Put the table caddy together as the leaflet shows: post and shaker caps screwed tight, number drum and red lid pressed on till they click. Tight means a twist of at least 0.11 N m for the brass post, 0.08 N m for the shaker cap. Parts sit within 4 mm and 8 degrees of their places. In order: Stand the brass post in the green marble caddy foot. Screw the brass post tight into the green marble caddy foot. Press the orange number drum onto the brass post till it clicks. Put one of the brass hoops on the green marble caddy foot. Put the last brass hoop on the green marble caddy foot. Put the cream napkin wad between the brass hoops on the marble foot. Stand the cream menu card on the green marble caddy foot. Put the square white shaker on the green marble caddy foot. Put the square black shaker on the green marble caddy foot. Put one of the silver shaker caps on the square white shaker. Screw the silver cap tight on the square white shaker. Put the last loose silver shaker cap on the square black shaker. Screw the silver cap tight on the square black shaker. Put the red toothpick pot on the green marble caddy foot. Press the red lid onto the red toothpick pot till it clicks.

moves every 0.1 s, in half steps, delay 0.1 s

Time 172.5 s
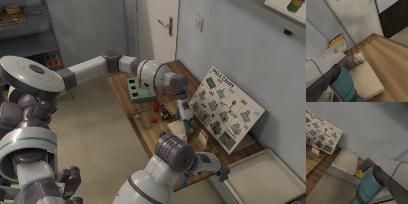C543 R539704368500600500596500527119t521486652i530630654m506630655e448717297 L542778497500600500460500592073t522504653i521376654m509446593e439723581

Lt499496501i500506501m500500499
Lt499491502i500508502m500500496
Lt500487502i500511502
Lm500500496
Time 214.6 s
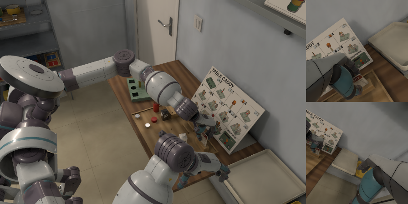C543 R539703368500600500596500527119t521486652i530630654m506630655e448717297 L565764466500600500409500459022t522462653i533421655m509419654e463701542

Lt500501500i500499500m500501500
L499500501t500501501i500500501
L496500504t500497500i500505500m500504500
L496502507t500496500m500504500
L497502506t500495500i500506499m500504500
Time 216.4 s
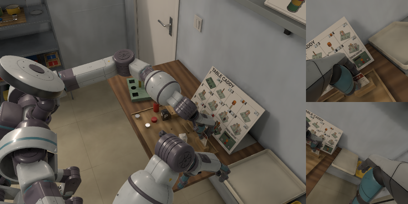C543 R539704368500600500596500527119t521486652i530630654m506630655e448717297 L564764468500600500409500459000t522452652i534433655m509433654e462701544

L499464501
L500442500e494468500
L500428503e493456499
L488422524
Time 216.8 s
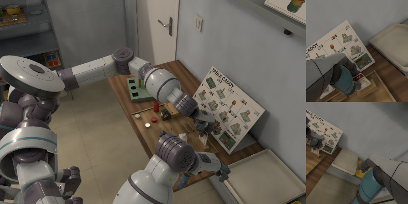C543 R539704368500600500596500527119t521486652i530630654m506630655e448717297 L564755468500600500409500459000t521452653i534434654m508433654e461695544

L469430551
L453454574500502500500
L444478588500504500500e446486593
L440494595499504501500e440492595
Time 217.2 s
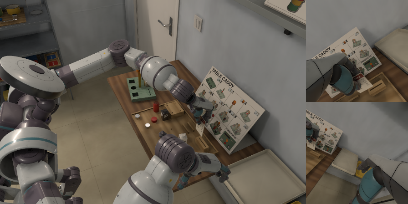C543 R539704368500600500596500527119t521486652i530630654m506630655e448717297 L557743480501600500408501460000t521452653i534434654m508433654e453690559

L440500595499504501500e436500594
L443504595500504503500e432510593
L444506594500506503500e433512583
L443504593e429508579
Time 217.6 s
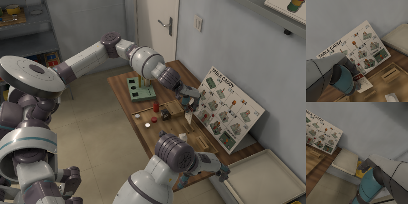C543 R539703368500600500596500527119t521486652i530630654m506630655e448717297 L545742500501600500407501463000t521452653i534434654m508433654e438691578

L440502593500504503500e422506577
L440494590500504500500e417504573
L440502587500504500500e417510567
L442504585500504503500
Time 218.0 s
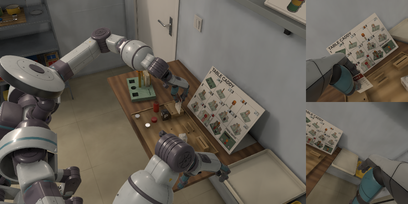C543 R539704368500600500596500527119t521486652i530630654m506630655e448717297 L532743520501600500406501466000t521452653i534434654m508433654e421693594

L443508587500504503500
L443508587499504501500e414520553
L443506587499504501500e410516549
L443502590500504503500e410512543
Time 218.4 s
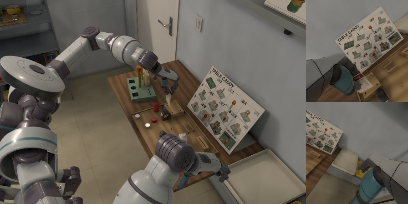C543 R539703368500600500596500527119t521486652i530630654m506630655e447716297 L519744538501600500405500469000t521452653i534434654m508433654e402697606

L442504591501504501500e404516541
L443502590500504500500e403518536
L442508588499504501500e404526532
L444512585499504501500e408522525
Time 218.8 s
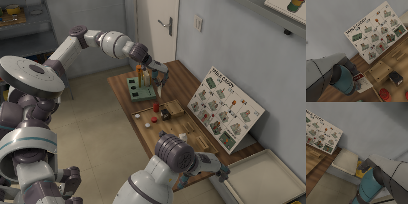C543 R539704368500600500596500527119t521486652i530630654m506630655e448717297 L507745558500600500404500473000t521452653i534434654m508432654e381701614

L447524583501504501500e417522519
L457538570501504501500e427524515
L468546553
L481550531
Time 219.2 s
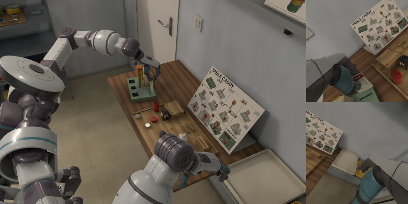C543 R539703368500600500596500527119t521486652i530630654m506630655e448717297 L496751574500600500403500475000t521452653i534434654m508432654e365706617

L490544513
L497526503
hold
L500500500
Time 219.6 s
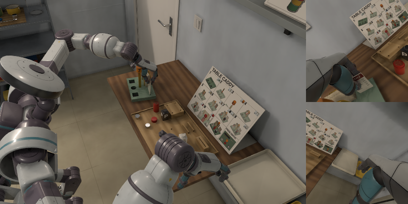C543 R539704368500600500596500527119t521486652i530630654m506630655e448717297 L495759577500600500403500476000t521452653i534434654m508432654e363709618

hold
hold
L499502501501498493500
L497504503503498489500
L497508503503498491500
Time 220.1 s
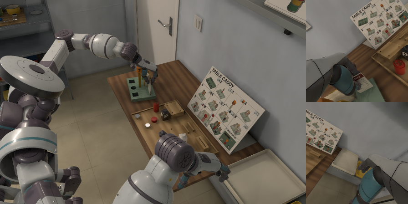C543 R539704368500600500596500527119t521486652i530630654m506630655e448717297 L494759577503600501403503475000t521452653i534434654m508432654e361709618

L499510501
L500512500
L500512500
L499512501
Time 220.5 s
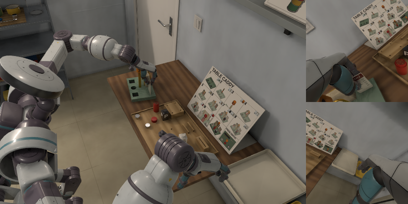C543 R539704368500600500596500527119t521486652i530630654m506630655e448717297 L494761577505600502404505474000t521452653i534434654m508432654e360710618

L499510501
L500508500
L500510500
L501510499
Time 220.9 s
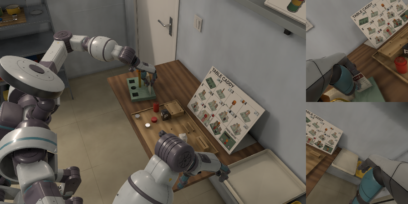C543 R539703368500600500596500527119t521486652i530630654m506630655e448717297 L494763578505600502404506474000t521452653i534434654m508432654e360711618

L500510500
L500508500
hold
hold
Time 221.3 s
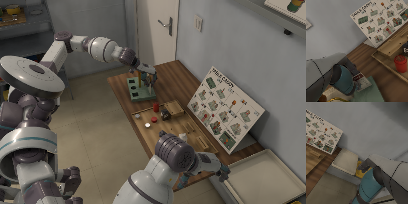C543 R539704368500600500596500527119t521486652i530630654m506630655e448717297 L494765578505600502404505474000t521452653i534434654m508432654e360711618

hold
L500498500500502500500t501494498i499504499m500503499
Lt501500500i500501500m500501500
Lt500501500i500499500m500499500
L499500501
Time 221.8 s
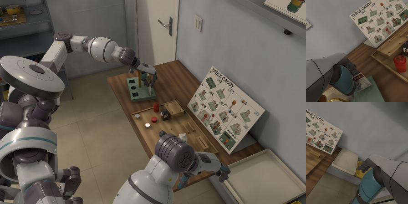C543 R539704368500600500596500527119t521486652i530630654m506630655e448717297 L494765578505600502403505475000t521453653i534434655m509432654e360711618

Lt500500499i500499500m500498500
L500494500500498500500t500501500i500499500
L501478501t500505500i500494500m500495500
L501460501t500509500i500489500m500492500e500484500
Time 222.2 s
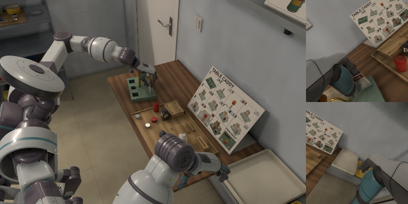C543 R539704368500600500596500527119t521486652i530630654m506630655e448717297 L494764578505600502404506474004t521455653i534432655m509430654e360711618

L500440497t500511500i500487500m500489500e500480500
L504424487t500512500i500488500m500488500e513478498
L515428459t500512501i500489500m500488501e538476493
L530440429500502500500t500512500i500489500m500489500e562472491
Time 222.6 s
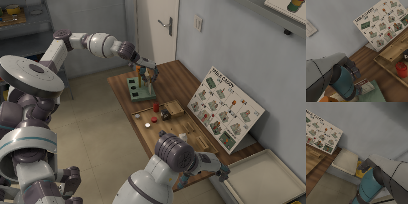C543 R539703368500600500596500527119t521486652i530630654m506630655e448717297 L495750576506600502404506474031t521468653i534417655m509417654e364706618

L541466412t500512500i500489500m500489500e576474488
L547486406t500507500e587474482
L543496405500502500500e589480478
L539498403e586482475
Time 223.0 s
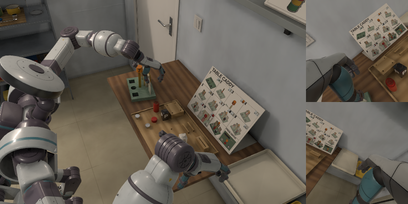C543 R539704368500600500596500527119t521486652i530630654m506630655e448717297 L504744557506600502403506475055t521480653i534405655m509404654e381701614

L540502402500502500500e586482472
L544504401e592484466
L546506399501502499500e590484462
L543506399e589486458
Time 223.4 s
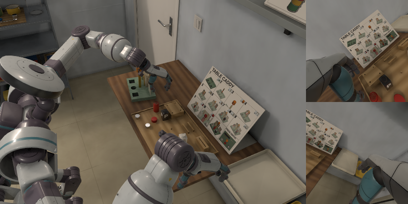C543 R539703368500600500596500527119t521486652i530630654m506630655e448717297 L511744539505600502403506476056t521480653i534404655m509404654e396698609

L541506401500502500500e587488454
L541502401499502499500e586492450
L541504401e584494445
L543504399e584492440
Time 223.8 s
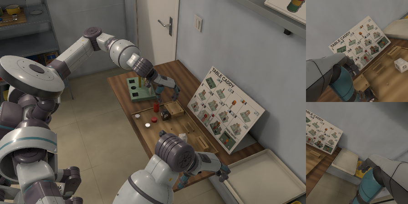C543 R539703368500600500596500527119t521486652i530630654m506630655e448717297 L521745514506600501403506478056t521480653i534404655m509404654e420695595

Re500500500 L543502399501502499500e581488434
L540502399500504497500e576490431
L540510402e573496428
L543516408e570500429
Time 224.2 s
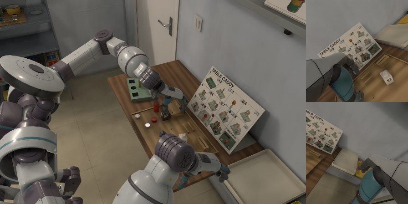C543 R539704368500600500596500527119t521486652i530630654m506630655e448717297 L530746492506600502402507479056t521480653i534404655m509404654e437693580

L540532416500502500500e562516434
L535542427e553522440
L524548453e534524463
L511546477e518524481
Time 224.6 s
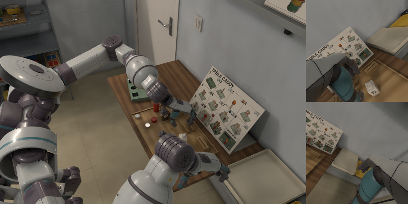C543 R539704368500600500596500527119t521486652i530630654m506630655e448717297 L539753475506600502402506480056t521480653i534404655m509404654e448697567

L503528494e504516499
Le499508504
L499500501
hold
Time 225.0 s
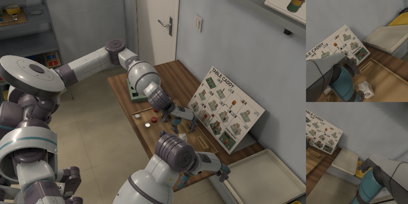C543 R539703368500600500596500527119t521486652i530630654m506630655e448717297 L539758474506600502402507480056t521480653i534404655m509404654e449699567

L500504500
L501518501
L501536501e501514501
L503550500e504522499
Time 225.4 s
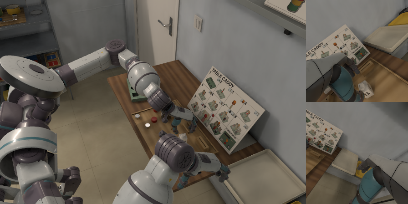C543 R539704368500600500596500527119t521486652i530630654m506630655e448717297 L539761474506600502402507480056t521480653i534404655m509404654e449701567

L501552499e504524499
L503544500
L501530501
L501516501
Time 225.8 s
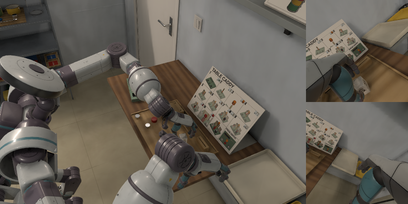C543 R539704368500600500596500527119t521486652i530630654m506630655e448717297 L540770474506600502402506480056t521480653i534404655m509404654e450705567

hold
L500500500
hold
Lt500497500i500502500m500502500
Lt500494500i500505500m500505500
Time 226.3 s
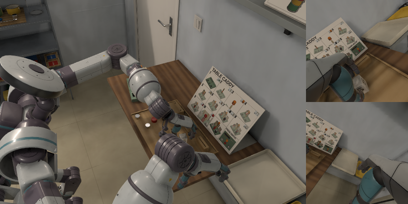C543 R539704368500600500596500527119t521486652i530630654m506630655e448717297 L540772474506600502402507480055t521480653i534404655m509404654e450706567

Lt500494500i500505500
Lt500495500i500505500m501505500
Lt500496500i500505500m501505500
Lt500497500i500505500m500505500
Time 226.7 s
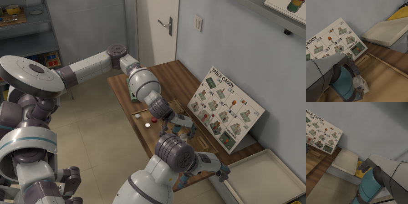C543 R539704368500600500596500527119t521486652i530630654m506630655e448717297 L540772474506600502402507480042t521473653i534411655m509411654e450706567

Lt500501500i500505500m500505500
Li500505500m500505500
Li500505500m500505500
Li500506500m500505500
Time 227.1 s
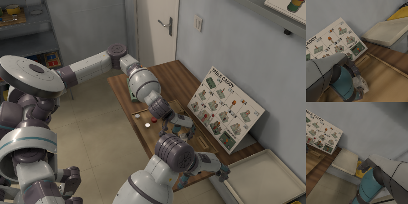C543 R539704368500600500596500527119t521486652i530630654m506630655e448717297 L540772474506600502402507480037t521474653i534417655m509417655e450706567

Li500501500m500502500
Lt501492499i499502499m500501499
Lt501485497i499504498m500503498
Lt502481496i499507498m499506497
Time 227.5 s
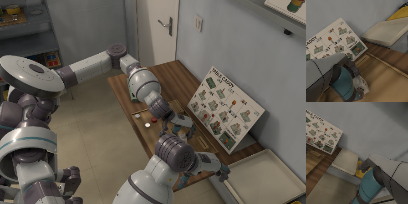C543 R539704368500600500596500527119t521486652i530630654m506630655e448717297 L540772474506600502402507480034t521473653i534418654m509418654e450706567

Lt501484497i499508498m499507498
L500496500t501484497i499509498m499508498
L499482501
L496464504
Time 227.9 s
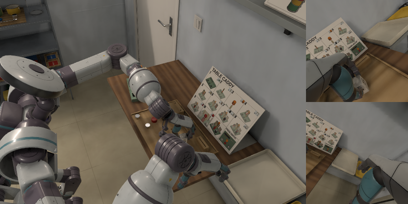C543 R539704368500600500596500527119t521486652i530630654m506630655e448717297 L540771474506600502402507480033t521472653i534419655m509418654e450705567

L490444510e487470513
L485432519e480462520
L478422537e469458531
Re499500499 L469424554500500500500e454460547
